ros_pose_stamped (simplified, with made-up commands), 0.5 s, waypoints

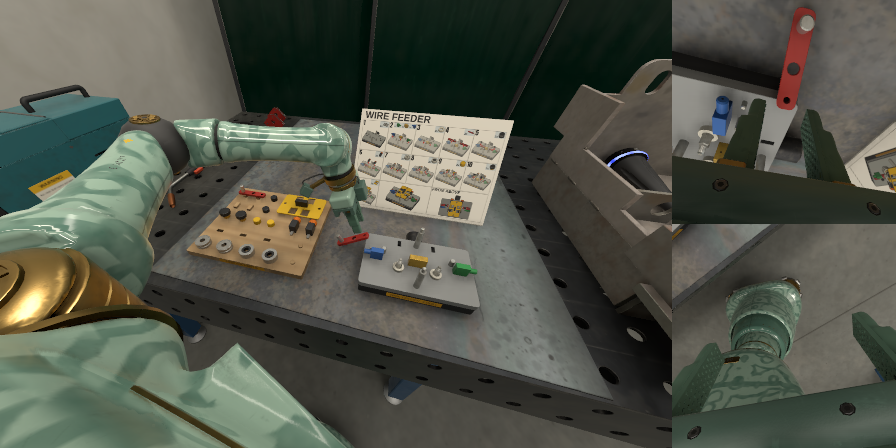R 335 -194 333, 0 0 -100, 0 -100 0, 110. L 513 237 101, 15 -30 -94, 92 40 1, 32. Base. Head 35 44. Camera 147 48 493, 59 41 -70, 57 -82 0
right_pose: {position: {x: 0.3347, y: -0.1942, z: 0.3327}, orientation: {x: -1.000, y: 0.000, z: 0.001, w: 0.000}}
right_gripper: {position: 0.1100}
left_pose: {position: {x: 0.5134, y: 0.2366, z: 0.1014}, orientation: {x: 0.541, y: 0.824, z: -0.087, w: 0.145}}
left_gripper: {position: 0.0317}
base: {forward: 0.0000, left: 0.0000, turn_left: 0.000}
head: {pan: 0.611, tilt: 0.769}

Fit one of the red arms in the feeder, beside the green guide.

right_pose: {position: {x: 0.3345, y: -0.1946, z: 0.3327}, orientation: {x: -1.000, y: 0.000, z: 0.000, w: 0.000}}
left_pose: {position: {x: 0.5085, y: 0.2559, z: 0.0829}, orientation: {x: 0.524, y: 0.812, z: -0.128, w: 0.222}}
